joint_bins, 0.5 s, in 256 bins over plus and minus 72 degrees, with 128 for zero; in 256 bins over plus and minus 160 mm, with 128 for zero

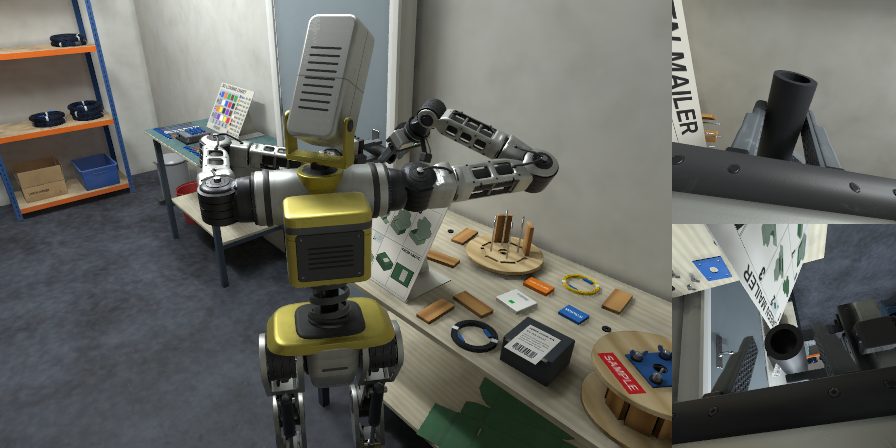R joints 117 90 -83 141 100 -71 26, 352 -237 1162, 59 35 -73, -50 87 1, 60. L joints 94 11 -98 114 -8 -44 5, 406 -205 1170, 50 -87 0, -11 -6 99, 37. Torso joints 440. Base. Camera -932 86 1620, 88 -11 -46, -13 -99 -2

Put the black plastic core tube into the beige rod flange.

132 119 133 121 135 118 130 140 115 129 139 128 133 129 146 63 129 128 128 128
